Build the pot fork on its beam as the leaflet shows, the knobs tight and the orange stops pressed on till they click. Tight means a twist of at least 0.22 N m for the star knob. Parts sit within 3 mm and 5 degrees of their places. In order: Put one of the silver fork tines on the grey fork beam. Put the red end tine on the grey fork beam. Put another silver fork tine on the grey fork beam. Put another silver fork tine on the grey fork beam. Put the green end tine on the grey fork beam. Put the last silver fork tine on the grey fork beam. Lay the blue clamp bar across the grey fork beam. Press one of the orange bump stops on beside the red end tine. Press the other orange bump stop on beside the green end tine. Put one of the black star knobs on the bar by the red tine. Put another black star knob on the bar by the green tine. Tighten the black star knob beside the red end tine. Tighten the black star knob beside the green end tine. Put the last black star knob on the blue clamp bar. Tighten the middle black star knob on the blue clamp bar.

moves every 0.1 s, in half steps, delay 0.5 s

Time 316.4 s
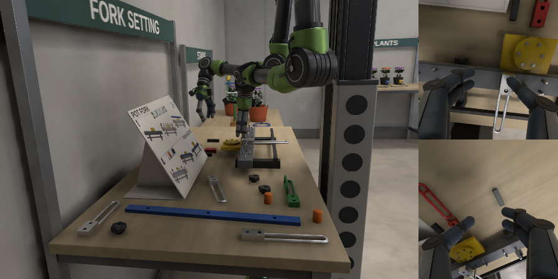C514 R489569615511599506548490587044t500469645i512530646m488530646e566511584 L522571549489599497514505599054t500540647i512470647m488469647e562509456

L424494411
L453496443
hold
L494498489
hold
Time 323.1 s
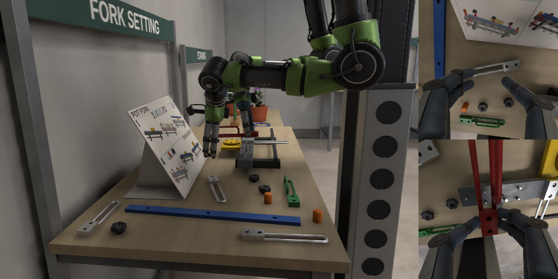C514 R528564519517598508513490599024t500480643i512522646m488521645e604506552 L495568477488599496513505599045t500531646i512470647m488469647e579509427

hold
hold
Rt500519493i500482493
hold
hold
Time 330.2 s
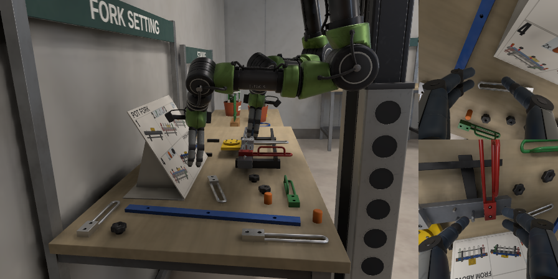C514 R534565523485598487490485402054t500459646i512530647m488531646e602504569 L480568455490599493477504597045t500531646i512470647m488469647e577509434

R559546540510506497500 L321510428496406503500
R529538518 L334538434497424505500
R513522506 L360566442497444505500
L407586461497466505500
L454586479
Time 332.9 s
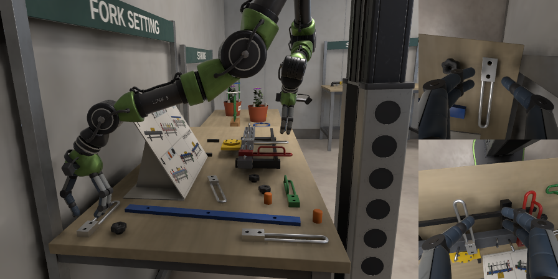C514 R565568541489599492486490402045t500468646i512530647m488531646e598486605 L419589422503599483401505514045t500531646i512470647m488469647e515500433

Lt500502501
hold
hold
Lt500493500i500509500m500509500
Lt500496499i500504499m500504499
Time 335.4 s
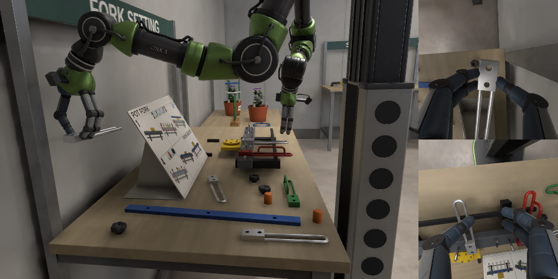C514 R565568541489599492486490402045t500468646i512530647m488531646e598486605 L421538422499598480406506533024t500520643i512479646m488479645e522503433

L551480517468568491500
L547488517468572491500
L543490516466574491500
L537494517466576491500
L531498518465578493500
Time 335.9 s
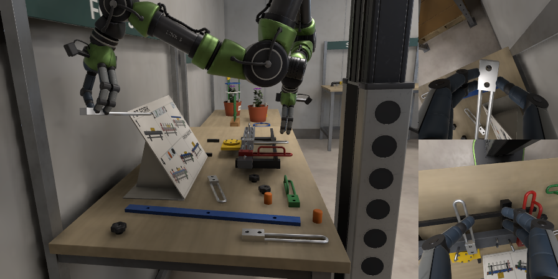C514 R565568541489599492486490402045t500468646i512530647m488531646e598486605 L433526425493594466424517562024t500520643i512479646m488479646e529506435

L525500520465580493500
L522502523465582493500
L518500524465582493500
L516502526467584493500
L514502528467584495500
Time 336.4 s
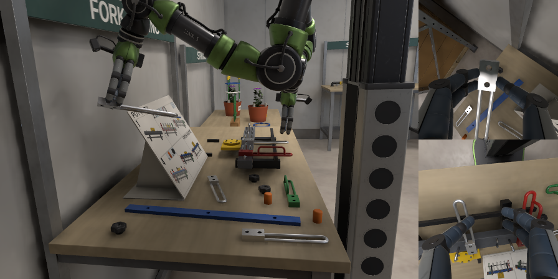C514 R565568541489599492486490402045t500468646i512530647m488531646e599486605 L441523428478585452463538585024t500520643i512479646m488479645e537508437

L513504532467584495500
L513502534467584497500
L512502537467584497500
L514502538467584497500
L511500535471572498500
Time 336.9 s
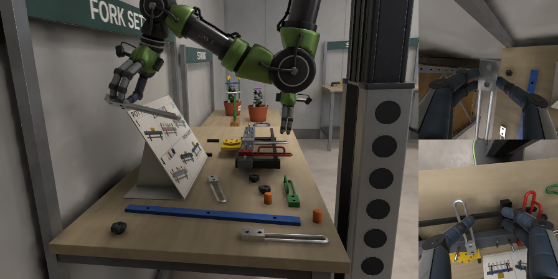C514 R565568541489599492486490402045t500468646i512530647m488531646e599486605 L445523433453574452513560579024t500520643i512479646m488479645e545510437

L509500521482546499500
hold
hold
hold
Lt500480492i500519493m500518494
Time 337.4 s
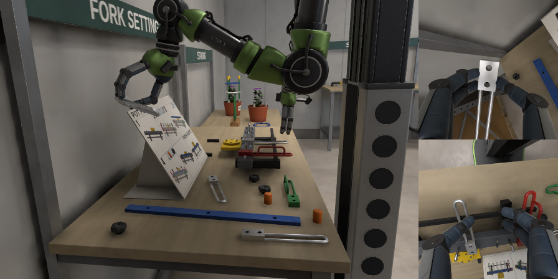C514 R565568541489599492486490402045t500468646i512530647m488531646e599486605 L446523440431566471552574543024t500520643i512479646m488479645e552511437

L502498502498504500500
L508498513490528498500
L514500528479554497500
L520500539471574496500
L525500545467584497500
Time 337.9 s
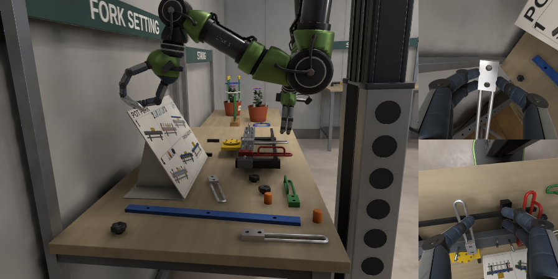C514 R565568541489599492486490402045t500468646i512530647m488531646e599486605 L447524443426565480560576526024t500520643i512479646m488479645e554511437

L529500546465586495500
L531498546465588495500
L533498546465588493500
L537498543465586493500
L539498541465584493500
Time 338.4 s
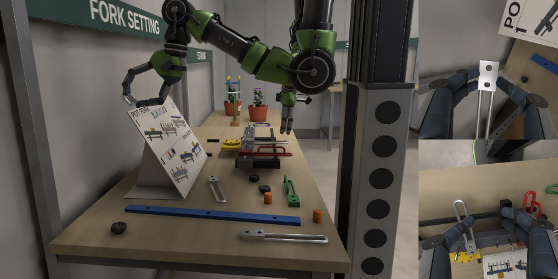C514 R565568541489599492486490402045t500468646i512530647m488531646e599486605 L449524448424564494564577499024t500520643i512479646m488479646e556511436

L540498538467584495500
L542496536465584495500
L544496534465586493500
L543494532463586494500
L543494530463586494500
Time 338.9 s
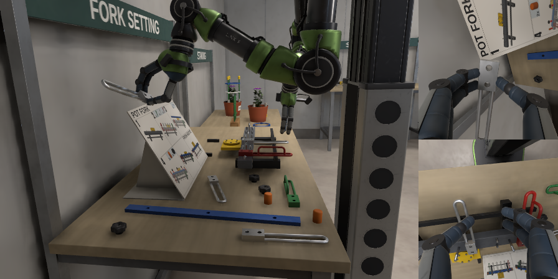C514 R565568541489599492486490402045t500468646i512530647m488531646e599486605 L455524458432569523550567445024t500520643i512479646m488479646e559511436

L541494528463586496500
L540496526463584497500
L536496523463584497500
L532498522461580498500
L527498518462580500500
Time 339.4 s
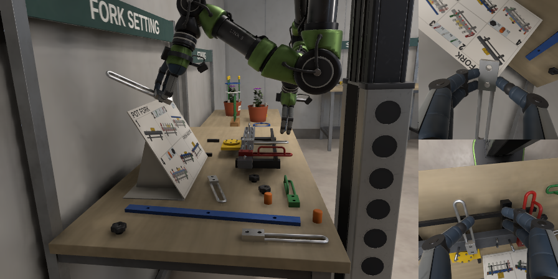C514 R565568541489599492486490402045t500468646i512530647m488531646e599486605 L463523466454580539509548413024t500520643i512479646m488479646e560511436

L523502519462578500500
L517506520464580501500
L513510520464578501500
L507516519464576501500
L503524520466572501500
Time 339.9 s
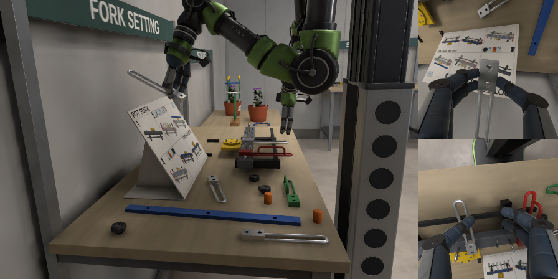C514 R565568541489599492486490402045t500468646i512530647m488531646e599486605 L471523472479591536457524413024t500520643i512479646m488479646e559511436

L499532520466572501500
L497542521468572501500
L497562519469568499500
L496584517471562496500
L502612512473556494500
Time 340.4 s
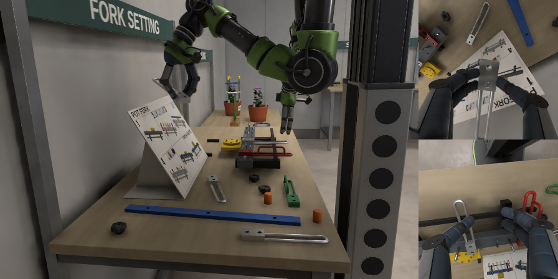C514 R565568541489599492486490402045t500468646i512530647m488531646e599486605 L474525476494598518417505444024t500520643i512479646m488479646e557511437

L507630505476552491500
L510624500480542491500
L512602496487532492500
L508564497491520495500
hold
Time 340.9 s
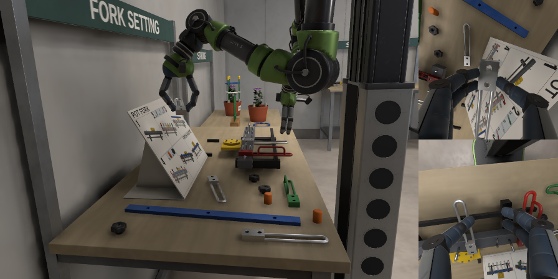C514 R565568541489599492486490402045t500468646i512530647m488531646e599486605 L473537479499600496401499488024t500520643i512479646m488479646e558511437

hold
hold
L502500498502500500500
hold
hold
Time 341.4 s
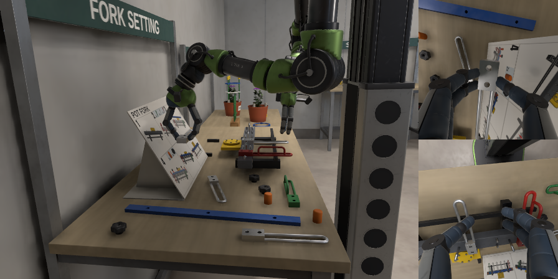C514 R565568541489599492486490402045t500468646i512530647m488531646e599486605 L475558479502599484401505513024t500520643i512479646m488479646e560511435

L502498498500500500500
B499498500
B496492500
B492482500
B488472500
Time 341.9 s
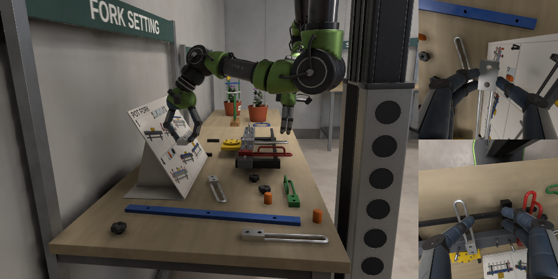C514 R565568541489599492486490402045t500468646i512530647m488531646e599486605 L475559479503599484401505514024t500520643i512479646m488479646e560511435

B483464500
B479456500
R507500505 B477449500
B475444500
B473441500
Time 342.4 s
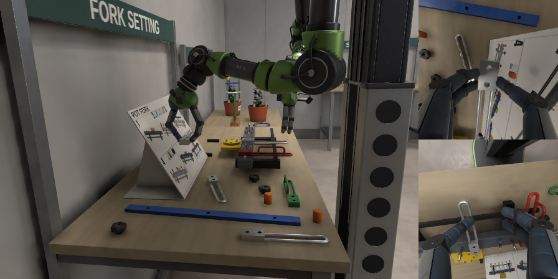C514 R567568544489599492486491401045t500468646i512530647m488531646e601486608 L477559482503599484401505514024t500520643i512479646m488479646e562511438

Lt500481493m500518493 B471438500
B471436500
B471437500
B472439500
B473442500
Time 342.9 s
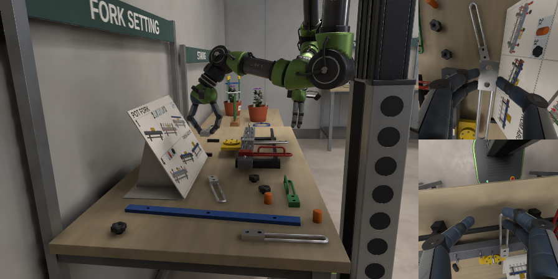C514 R583568569489599492486490402045t500468646i512530647m488531646e614486630 L493559507503599484401505514024t500520643i512479646m488479646e576511460

B476447500
B479454500
B482461500
B486469500
B490478500
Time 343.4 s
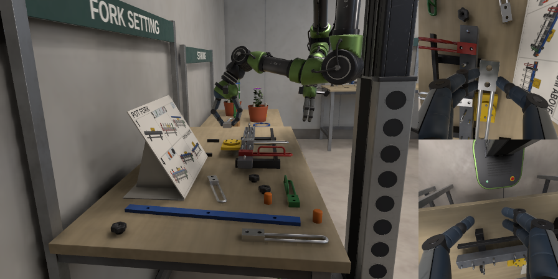C514 R603568599488599492486490402045t500468646i512530647m488531646e634486660 L513558537502599483401505514024t500520644i512479646m488479646e596511490

B494488500
hold
hold
hold
hold
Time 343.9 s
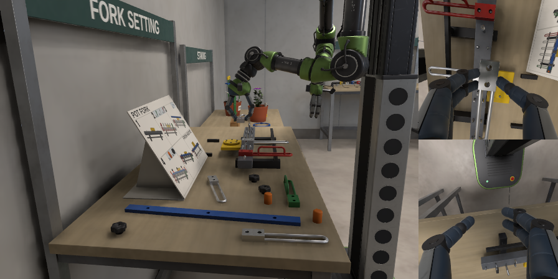C514 R616568618488599491486490402045t500468646i512530647m488531646e648486681 L525558557502599483401505514024t500520644i512479646m488479646e610511511

hold
hold
hold
hold
hold
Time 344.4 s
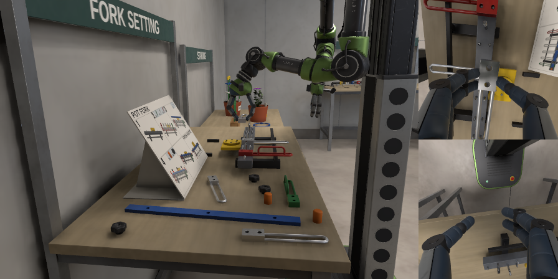C514 R616568619489599492486490401045t500468646i512530647m488531646e649486683 L526559557503599484401505514024t500520644i512479646m488479646e612511514

hold
L507502503506486497500
L512504510513470492500
L519506517520446487500
L524508523526428482500
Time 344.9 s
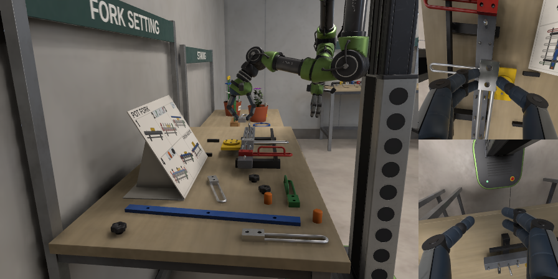C514 R617568620489599492486490402045t500468646i512530647m488531646e650486684 L526559558502599484401505514024t500520644i512479646m488479646e612511514

L524508527529414479500
L523508529529406479500
L519506530528402482500
L515506530524400482500
L513506530522400483500
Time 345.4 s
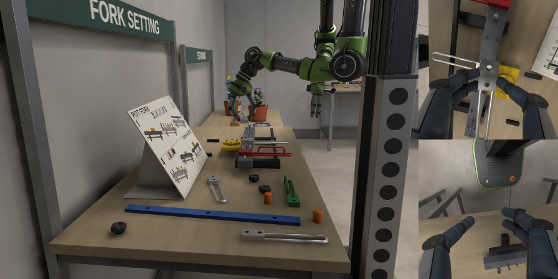C514 R617568620489599492486490402045t500468646i512530647m488531646e650486684 L528559560509599492400509497024t500520644i512479646m488479646e611511515

L509506531520398485500
L507508531518398485500
L504508530514400488500
L504508528512404488500
L504508526511408490500
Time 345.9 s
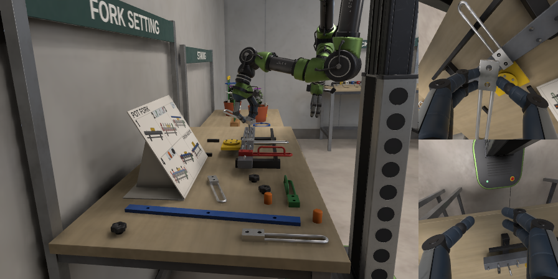C514 R617568620489599492486490402045t500468646i512530647m488531646e650486684 L532561567518596521424527440024t500520644i512479646m488479645e607511517

L504508524509410491500
L504508524509412491500
L504506524507412491500
L504506526507412493500
L504506524507412493500
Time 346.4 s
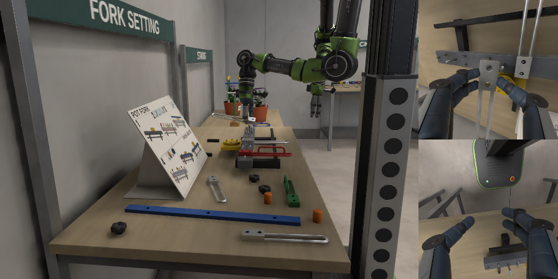C514 R617568620489599492486490402045t500468646i512530647m488531646e650486684 L533563574505591540482540410024t500520644i512479646m488479645e605511519

L506506523507416493500
L507506521505418493500
L507506521505420493500
L507504521505418495500
L508504523507418495500
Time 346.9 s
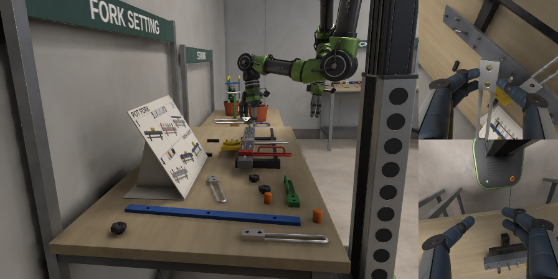C514 R617568620489599492486490402045t500468646i512530647m488531646e650486684 L533565580484589542539545419024t500520644i512479646m488479645e605511519

L508504523509414495500
L508506523509412493500
L508504523511410492500
L508504525513408490500
L508504525515406490500
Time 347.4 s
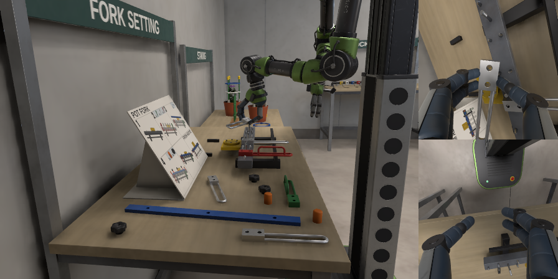C514 R617568620489599492486490402045t500468646i512530647m488531646e650486684 L534566584466589530578545456024t500520644i512479646m488479645e605511520

L510506527516404487500
L510506527518404487500
L512508528520404485500
L515510530522404483500
L517512534525404478500
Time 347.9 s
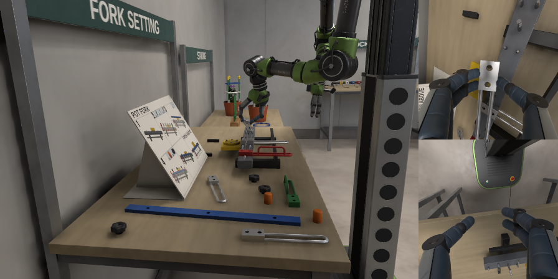C514 R617568620489599492486490402045t500468646i512530647m488531646e650486684 L534567589457590512590541512024t500520644i512479646m488479645e605511520

L520512535527404476500
L520512535527408476500
L519514532525422478500
L518516526519440481500
L515512516514464486500
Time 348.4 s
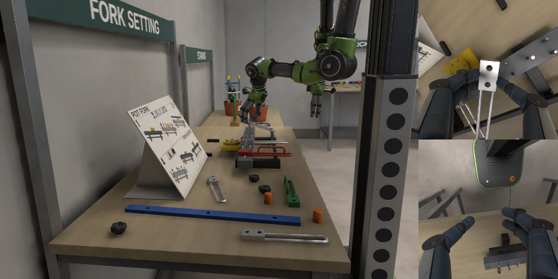C514 R617568620489599492486490402045t500468646i512530647m488531646e650486684 L536569595464593496565528571024t500520644i512479646m488479645e604510522

L509506507507482493500
L504500501
hold
hold
hold
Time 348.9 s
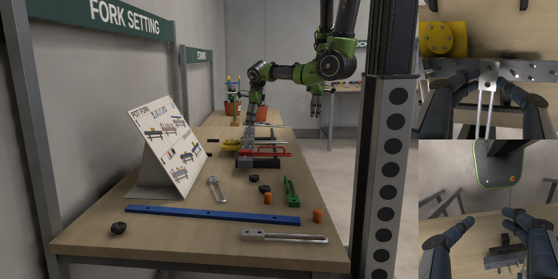C514 R617568620489599492486490402045t500468646i512530647m488531646e650486684 L540573602482598496519508598024t500520644i512479646m488479645e604510522

hold
hold
L499500496
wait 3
L500506498
L500514498502500498500
L500524498502498498500
L498528498504498497500
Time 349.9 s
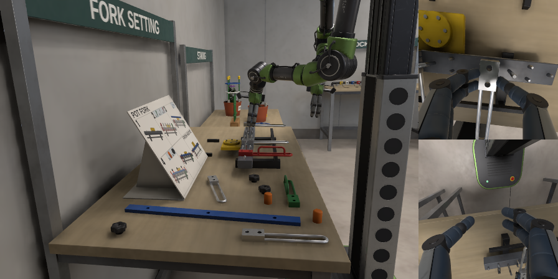C514 R617568620489599492486490402045t500468646i512530647m488531646e650486684 L541573603484599497514505599024t500520644i512479646m488479645e604510522

L500530498502498498500
L500528498
L502526498
L502522498
L500520498
hold
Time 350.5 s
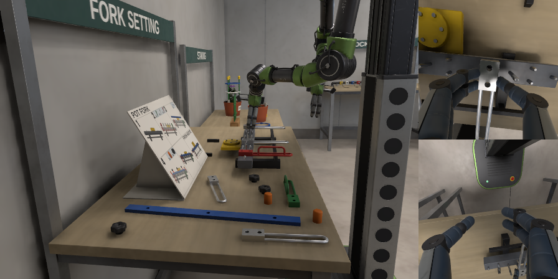C514 R617568620489599492486490402045t500468646i512530647m488531646e650486684 L540577603485599498514505599024t500520644i512479646m488479645e603510523

hold
hold
L499500496
hold
Lt500490497i500509497m500508498
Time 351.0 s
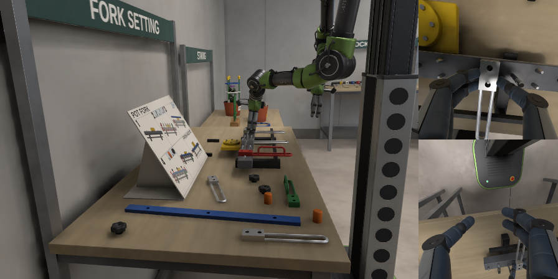C514 R617568620488599492486490402045t500468646i512530647m488531646e650486684 L540582603486599498513504599024t500521644i512480645m488479645e603510523

Lt500499500i500501500m500500501
Lt500501500i500499500m500499500
Lt500503500i500497500m500497500
Lt500503500i500496500m500496500
Lt500506500i500493500m500493500
Lt500508501
Lt500510501i500495501m500493501
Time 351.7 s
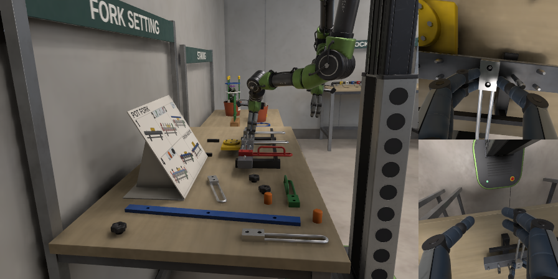C514 R617568620489599492486490402045t500468646i512530647m488531646e650486684 L540582603486599498514504599026t500522644i512479646m488479646e603510523

Lt500510502m500494501
Lt500510502m500498501
L496484501500506502500t500509501i500499500m500499500
L494456501503516504500t500509501
L489424479501530508500
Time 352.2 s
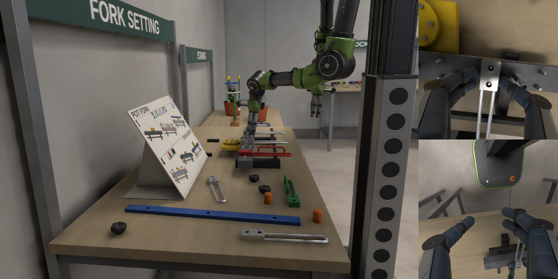C514 R617568620489599492486490402045t500468646i512530647m488531646e650486684 L540582602486599498513504599037t500526644i512472646m488472646e603510523

L485400442496546513500
L485404391488558516500t500501500
L487428350481564519500t500496500
L488456326475566520500t500494500
L488478316470564519500
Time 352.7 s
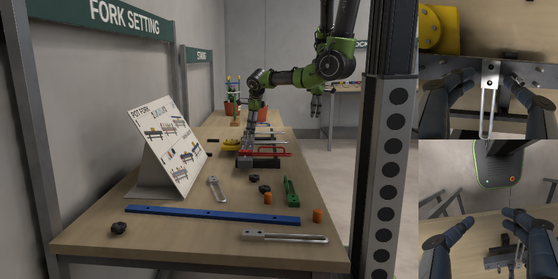C514 R617568620489599492486490402045t500468646i512530647m488531646e650486684 L540579602485599499518503598048t500535646i512470647m488469646e603510523

L488492312468564517500
L487498310466562517500
L487502310466562515500
L487504310468562513500
L485504310467564511500
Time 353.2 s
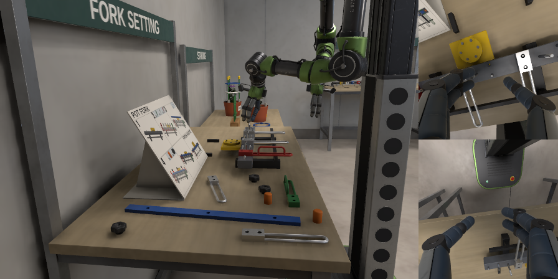C514 R617568620489599492486490402045t500468646i512530647m488531646e650486684 L536564579472596499554516583047t500534646i512470647m488469646e611511515

L485504308469566509500
L483502308470570504500
L481502309470570503500
L479500309472572500500
L479500309471572498500
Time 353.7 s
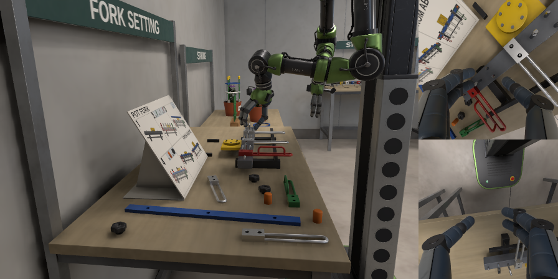C514 R617568620489599492486490402045t500468646i512530647m488531646e650486684 L533564541460591494580538547045t500532646i512470647m488469646e622510510

L479500309473574494500
L479498307472574492500
L481498307472576490500
L483496306472576488500
L485496306472576486500
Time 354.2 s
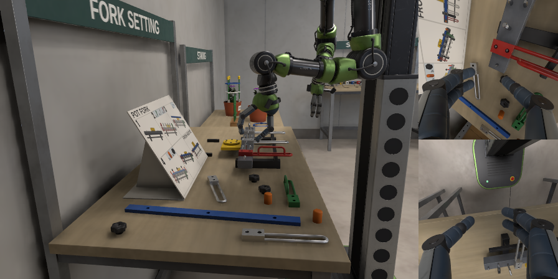C514 R617568620489599492486490402045t500468646i512530647m488531646e650486684 L528564504454589499589546498045t500532646i512470647m488469646e624510516

L487496306470576486500
L487498306469576484500
L489500307469576484500
L489508309469578484500
L490522311469580484500
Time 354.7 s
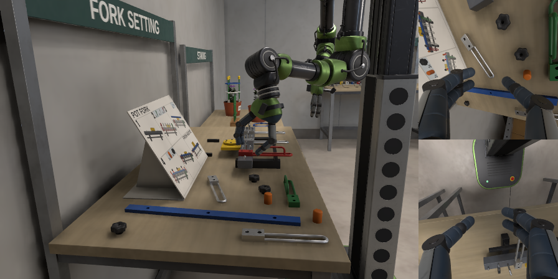C514 R617568620489599492486490402045t500468646i512530647m488531646e650486684 L523564467460591507575537446045t500532646i512470647m488469646e610511514

L492548329474580486500
L497584357478580487500
L503604400484570490500
L508604444489556496500
L509580476494536499500
